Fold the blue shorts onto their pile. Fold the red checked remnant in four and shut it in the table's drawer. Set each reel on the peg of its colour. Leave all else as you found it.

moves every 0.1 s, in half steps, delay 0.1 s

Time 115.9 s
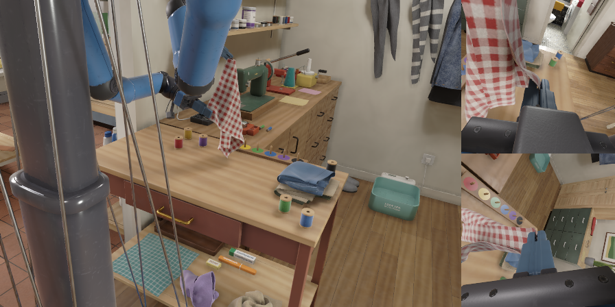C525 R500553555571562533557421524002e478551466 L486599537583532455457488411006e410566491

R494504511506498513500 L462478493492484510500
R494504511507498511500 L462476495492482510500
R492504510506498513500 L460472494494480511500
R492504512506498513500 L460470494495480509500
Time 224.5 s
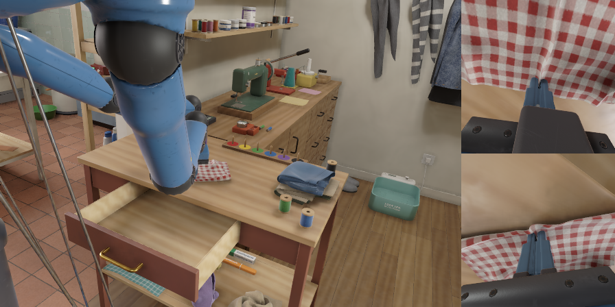C525 R474650514495596526402500480002e471595419 L467651544498599512402500480002e420570478

L500498500
L501498496498500499500
L503500491496500499500
L502498488494500498500
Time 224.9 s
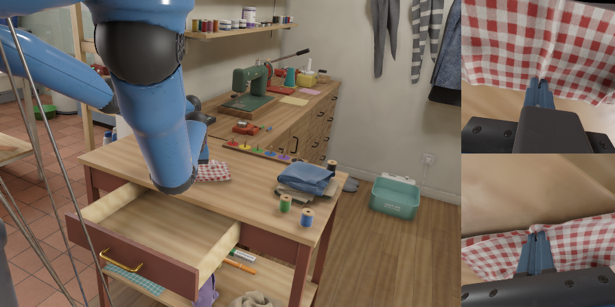C525 R474650514495596526402500480002e471595419 L468651543498599511402500480002e420571477

L503498486494500500500
L503498484492500499500
L503498484
L501500490496500499500
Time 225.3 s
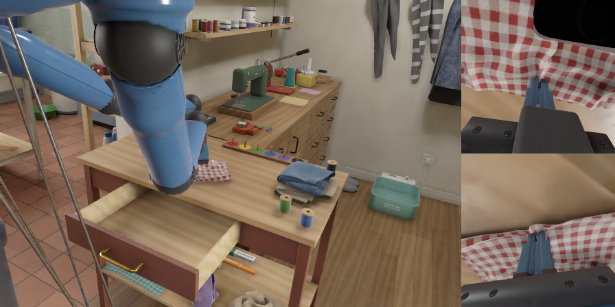C525 R474650514495596526402500480002e471595419 L468650540499600506402500480002e420571477

L500500494496500499500
L501500498
hold
hold
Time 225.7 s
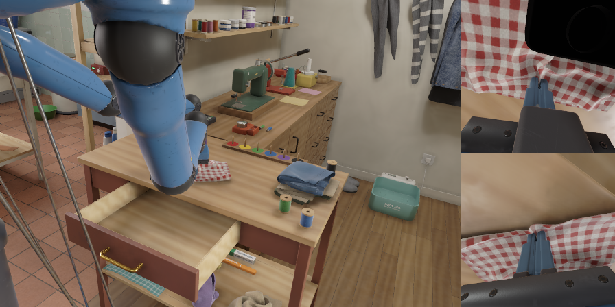C525 R474650514495596526402500480002e471595419 L468650539500600505402501480002e419572477

L500500500500500500534
hold
hold
hold
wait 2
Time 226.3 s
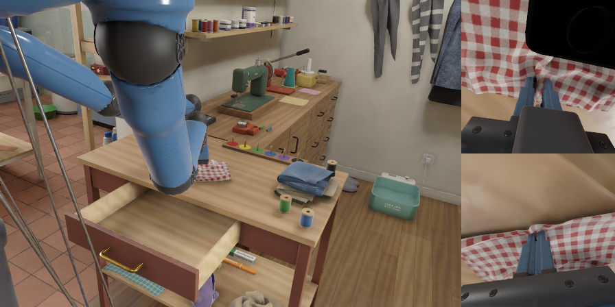C525 R474650514495596526402500480002e471595419 L468650539500600505402501480030e419572477

hold
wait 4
L500496500
L499488502
L501484503
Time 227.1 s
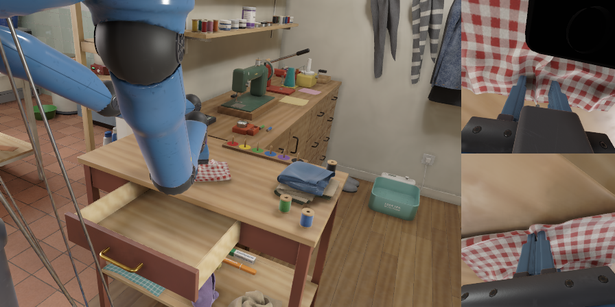C525 R474650514495596526402500480002e471595419 L468650539500600505402501480036e419572476

L499484504
L499490510502500501500
L498496518504500501500
L497500527506500502500
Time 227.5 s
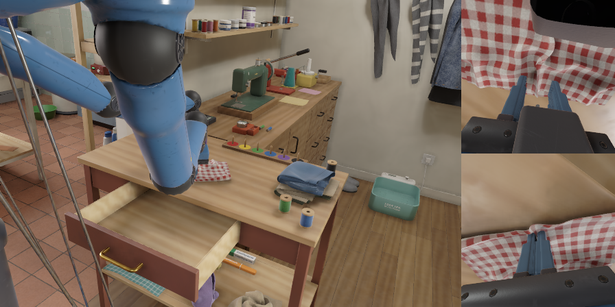C525 R474650514495596526402500480002e471595419 L468647540499600505402501480036e419573476

L494502534508500503500
L494502534510500501500
L496502528508500501500
L498502518
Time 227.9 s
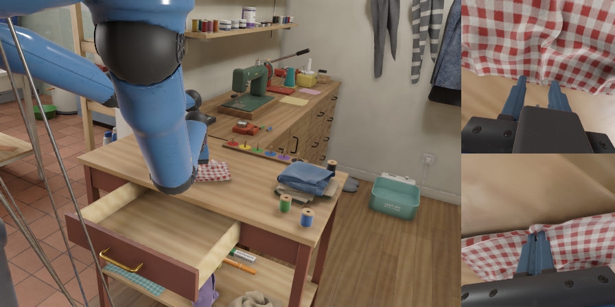C525 R474651514495596526402500480002e471595419 L467647547498599511402500480036e421567480

L501498509502500501500
hold
hold
L500502500502500501500
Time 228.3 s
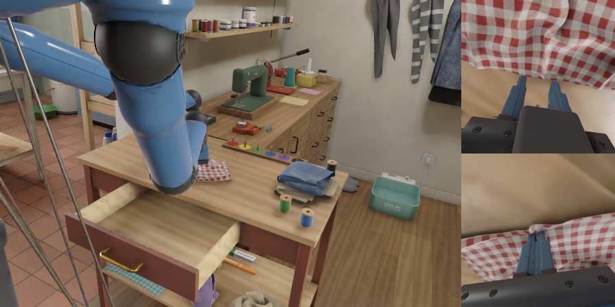C525 R474650514495596526402500480002e471595419 L467647549498599513402500480036e422562482

L499504504506500502500
L497506508510500501500
L497508508512500502500
L496510505512500502500
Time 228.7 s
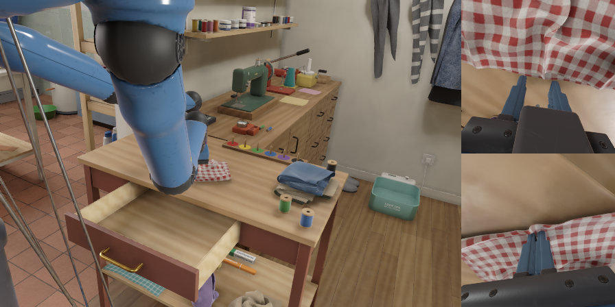C525 R474651514495596526402500480002e471595419 L467648550497599517402500480036e421566481

L499508504
L499510502
L501508503
L500506500
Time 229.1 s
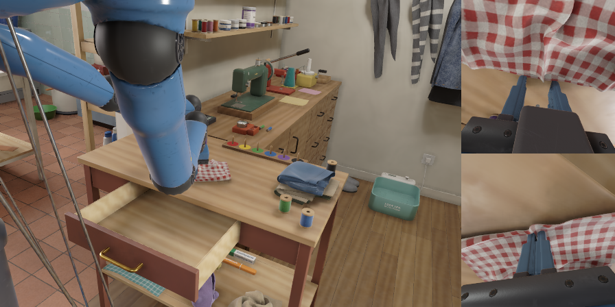C525 R474650514495596526402500480002e471595419 L466650551496597522402501480036e421569479

L501502498
L499502496
L502502494
L502502494
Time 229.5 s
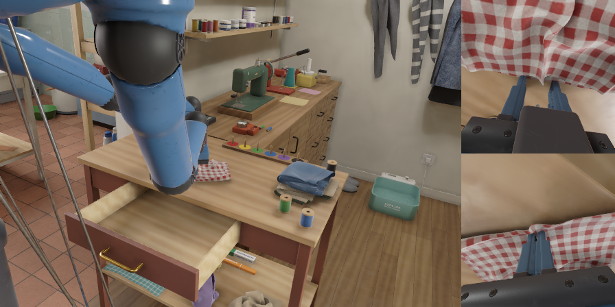C525 R474650514495596526402500480002e471595419 L466651550496597522402501480036e421569478

L501504496
L501506498
hold
hold
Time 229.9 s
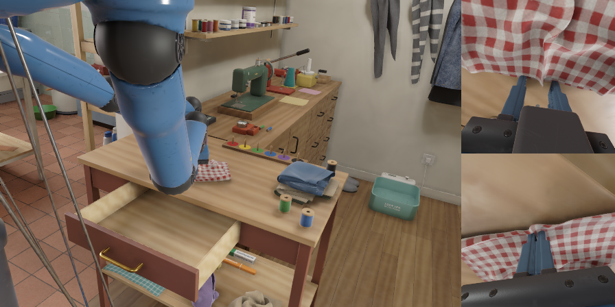C525 R474650514495596526402500480002e471595419 L467651550496597522402500480036e421569478

L499506497500498500497
hold
hold
L501506498500502500497
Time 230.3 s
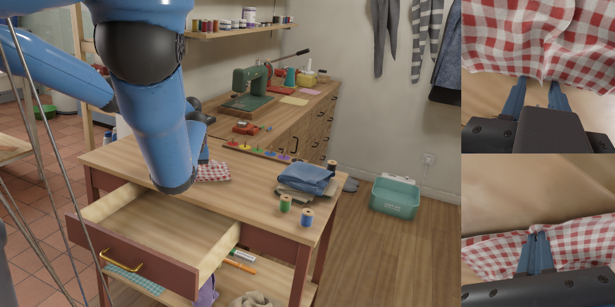C525 R474650514495596526402500480002e471595419 L466651550496597523402500479033e421570478

hold
L500506500498500499497
hold
L500506500500500500497
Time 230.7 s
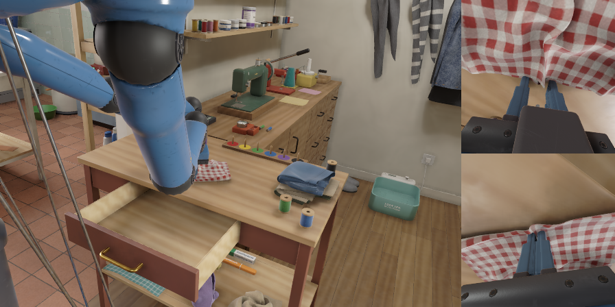C525 R474650514495596526402500480002e471595419 L467651549496597522402500479028e421569478

hold
L500506500500500500497
hold
L498506499500500500497
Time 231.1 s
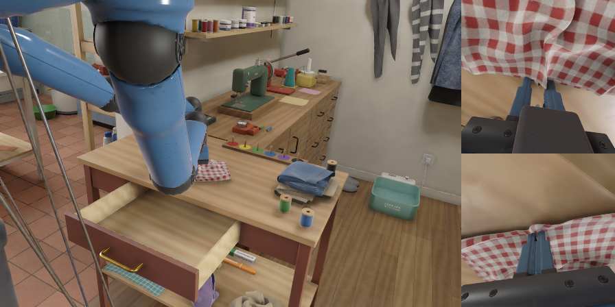C525 R474650514495596526402500480002e471595419 L467651550496597522402500479023e421569478

hold
L500506500500500500497
hold
L500506500500500500497
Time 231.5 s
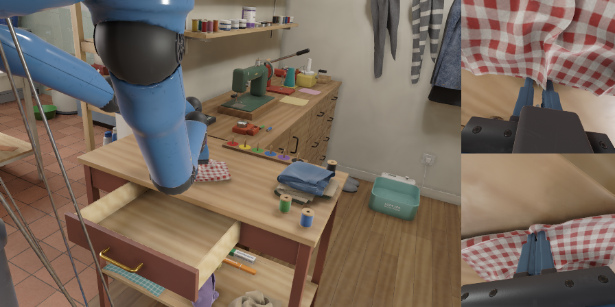C525 R474650514495596526402500480002e471595419 L467651550496597523402500479017e421569478

hold
L498506499500500500497
hold
L498506499498500499497
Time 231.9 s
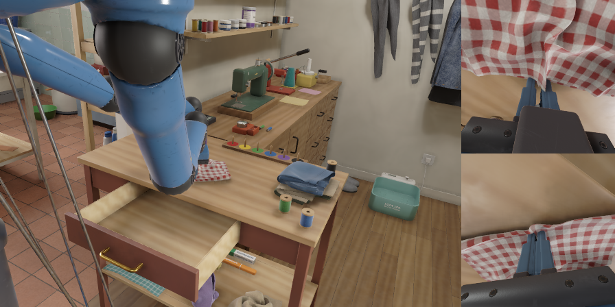C525 R474650514495596526402500480002e471595419 L467651550496597523402500479011e421570478

hold
L500506500500500500497
hold
hold
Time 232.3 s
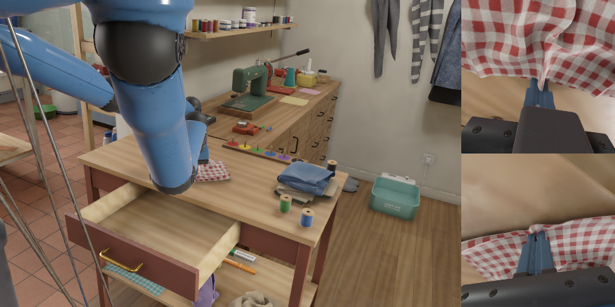C525 R474650514495596526402500480002e471595419 L467651550496597522402501479002e421569478

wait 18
R500502500500500500497 L498504499499500502497
R500500500 L498500499
R500496500 L499494497
R500490500 L501488498
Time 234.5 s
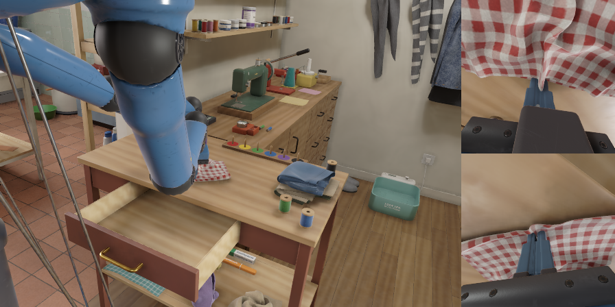C525 R474650514495596526402500480002e471595419 L467651550495597522402500479002e421569478

R500482500 L500482500
R501478498 L500476500
R501476498 L499476497
R500476500 L499476497
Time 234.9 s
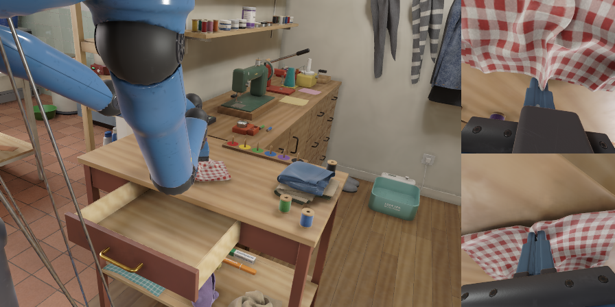C525 R474647514495596526402500480002e471595419 L467647550495597522402500479002e420572476

R500476500 L501476498
R500478500 L500478500
R498482499 L500484500
R499486502 L500488500
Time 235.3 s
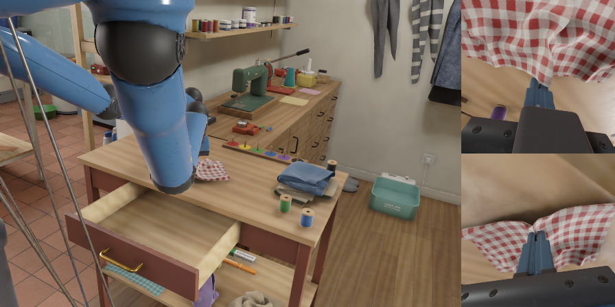C525 R474642514495596526402500480002e471595419 L467642549495597522402500479002e419574475

hold
R500498500
hold
hold
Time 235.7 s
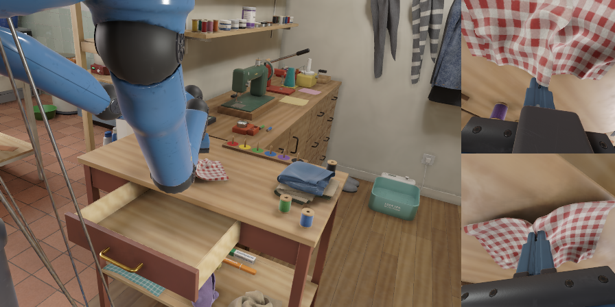C525 R474640514495596526402500480002e471595420 L467641549495597522402500479002e419574475

L501498498
R501492498e500492500 L501490498e498494499
R501478498e500478500 L500478500e498480499
R500462500e501464503 L500462500e498466499
R498450499e501458503 L498452499e498462499
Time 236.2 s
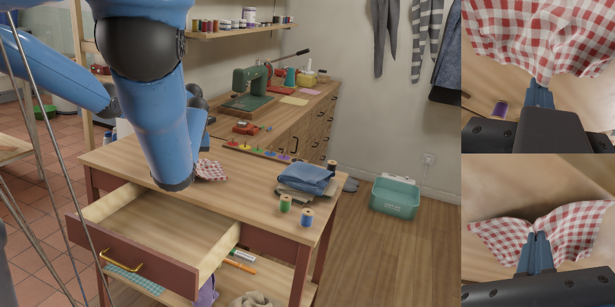C525 R474637514495596526402500480002e471591420 L467637549495597522402500479002e419570475

R498448499e501456503 L498450499e498462499
R500456500e499458502 L500456500e498460499
R500458500e501458503 L500458500e500460500
R500460500e500460500 L500460500e500460500
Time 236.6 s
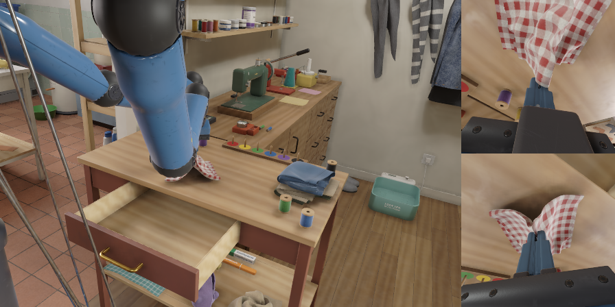C525 R474628514495596526402500480002e471584420 L467628549495597522402500479002e419564475

R500460500e500460500 L501460498e498462499
R501462498e500460500 L501460498e500462500
R499462497e500460500 L500460500e500460500
R499464497e500460500 L500464500e500460500
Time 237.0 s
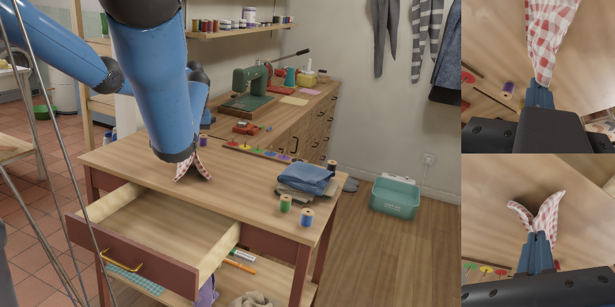C525 R474619514495596526402500480002e471575420 L467619549495597522402500479002e419555475

R500474500e500460500 L500474500e500460500
Le500476500
R500498500 L500498500
hold
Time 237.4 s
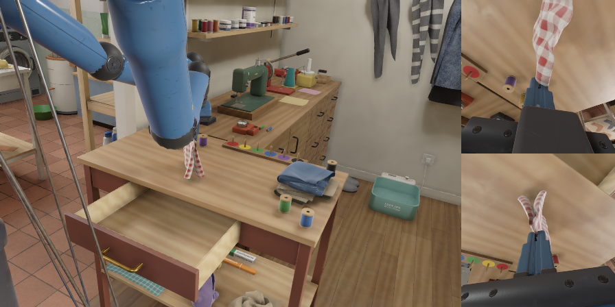C525 R474613514495596526402500480002e471568420 L467614549495597522402500479002e419547475

hold
hold
hold
hold
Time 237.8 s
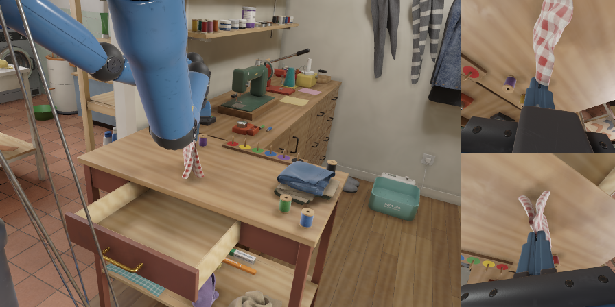C525 R474614514495596526402500480002e471568420 L467614549495597522402500479002e419547475

hold
hold
hold
R502500494498496499500 L496498492499498497500
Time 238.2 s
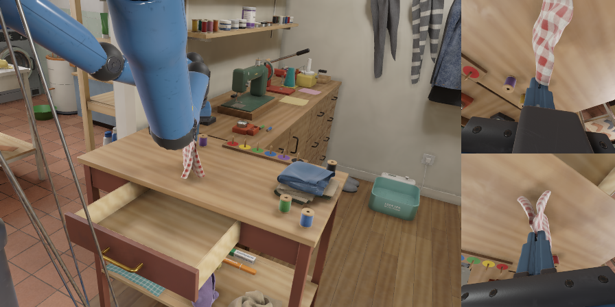C525 R474614514495596526402500480002e471568420 L467614549495597522402500479002e419547475

R503500486498492499500 L493498483499494497500
R505498480498488499500 L489498477499490497500
R507498475498486499500 L489498471498486499500
R508500471499482497500 L487500466496482499500
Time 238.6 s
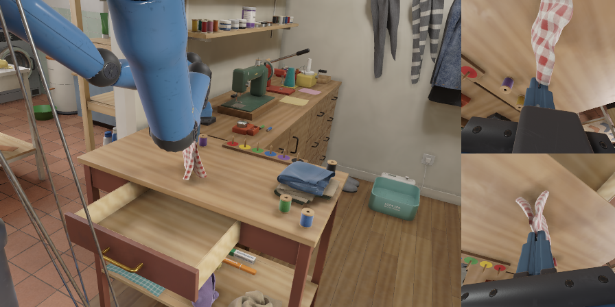C525 R474614512494597525403500474002e472569418 L465614546496598521403501475002e417552472

R510498472499480497500 L486500463497480497500
R509500469497478497500 L482500460498480495500
R510500467498478495500 L484500456497478497500
R508498467498478495500 L483500453495476496500
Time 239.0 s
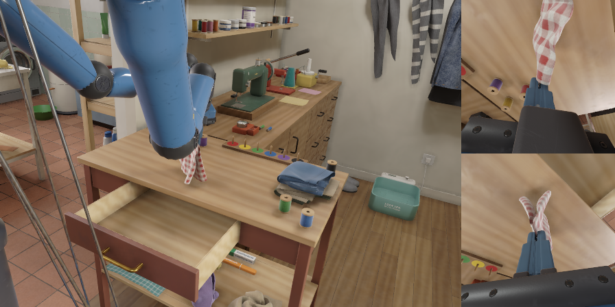C525 R476614505492597522408502460002e473571414 L462613538496598519408503461002e413559466

R508498467499476496500 L483500452496478494500
R508500467498478495500 L483500452496478494500
R508500467498480495500 L484500454496478494500
R507500469498480495500 L486500455496480494500
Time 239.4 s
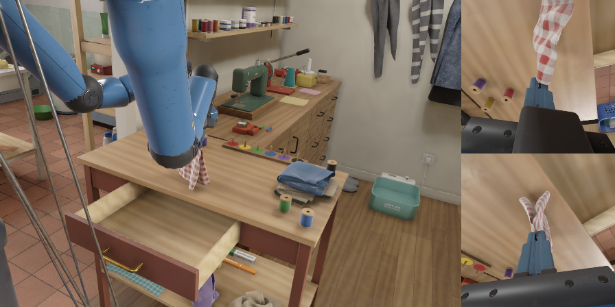C525 R478613498492598520417505445002e473574409 L459614528496599515416505446002e408566459

R506500470498482495500 L488500455498482495500
R504498470498484495500 L488500457498484495500
R503500469497484497500 L486500457495484496500
R501502468498484495500 L486502455496484494500
